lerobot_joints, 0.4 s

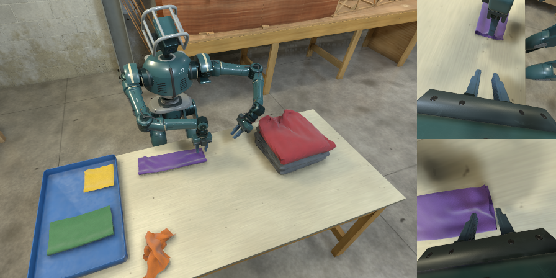R joints 74 -2 -91 77 -107 89 -100, 418 86 843, 0 -4 -100, 0 100 -4, 41. L joints 74 76 -89 100 -56 64 -80, 414 290 906, 0 -64 -76, -100 0 0, 26. Torso joints 388. Base. Camera 1403 -184 1938, -68 22 -70, 30 95 0
{"right_j1.pos": 73.6, "right_j2.pos": -2.5, "right_j3.pos": -90.7, "right_j4.pos": 76.8, "right_j5.pos": -106.5, "right_j6.pos": 88.8, "right_j7.pos": -99.8, "right_grip.pos": 37, "left_j1.pos": 74.0, "left_j2.pos": 76.2, "left_j3.pos": -88.8, "left_j4.pos": 99.7, "left_j5.pos": -55.5, "left_j6.pos": 64.1, "left_j7.pos": -80.0, "left_grip.pos": 23, "t1.pos": 387.7, "forward.pos": 0.0, "left.pos": 0.0, "turn_left.pos": 0.0}

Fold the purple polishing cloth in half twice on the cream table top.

{"right_j1.pos": 73.1, "right_j2.pos": -2.5, "right_j3.pos": -91.1, "right_j4.pos": 77.2, "right_j5.pos": -106.7, "right_j6.pos": 88.4, "right_j7.pos": -99.4, "right_grip.pos": 40, "left_j1.pos": 74.0, "left_j2.pos": 76.2, "left_j3.pos": -88.8, "left_j4.pos": 99.8, "left_j5.pos": -55.6, "left_j6.pos": 64.2, "left_j7.pos": -80.0, "left_grip.pos": 23, "t1.pos": 387.7, "forward.pos": 0.1, "left.pos": 0.0, "turn_left.pos": 0.0}
